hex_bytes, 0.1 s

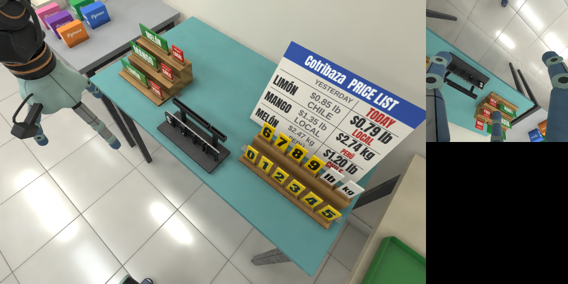R -253 383 260, 0 100 1, -84 0 54, 142, tips 0 -82 147, 71 41 147, -71 41 147. Base. Camera 1561, 2 87 50, 100 -2 0

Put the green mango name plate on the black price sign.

8008008008008008000008008008008008008008008008008E586B7DF
